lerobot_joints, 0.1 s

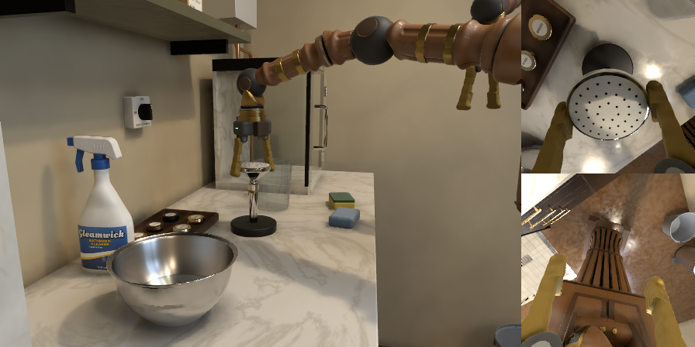R joints 135 6 75 111 130 69 -89, 296 39 320, 0 0 -100, 0 -100 0, 100. L joints 105 12 -35 40 34 -70 153, 597 470 160, -1 -1 -100, 13 -99 1, 92. Torso joints 529. Camera -249 924 349, 85 -48 -21, -49 -87 0
{"right_j1.pos": 135.0, "right_j2.pos": 6.1, "right_j3.pos": 75.1, "right_j4.pos": 111.1, "right_j5.pos": 130.4, "right_j6.pos": 69.5, "right_j7.pos": -88.8, "right_grip.pos": 100, "left_j1.pos": 104.9, "left_j2.pos": 12.5, "left_j3.pos": -35.1, "left_j4.pos": 39.7, "left_j5.pos": 33.6, "left_j6.pos": -70.4, "left_j7.pos": 153.4, "left_grip.pos": 92, "t1.pos": 529.3}

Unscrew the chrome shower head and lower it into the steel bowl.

{"right_j1.pos": 135.0, "right_j2.pos": 5.9, "right_j3.pos": 75.2, "right_j4.pos": 110.9, "right_j5.pos": 130.4, "right_j6.pos": 69.5, "right_j7.pos": -88.7, "right_grip.pos": 100, "left_j1.pos": 105.6, "left_j2.pos": 12.3, "left_j3.pos": -35.0, "left_j4.pos": 41.1, "left_j5.pos": 33.7, "left_j6.pos": -69.3, "left_j7.pos": 152.6, "left_grip.pos": 80, "t1.pos": 529.2}
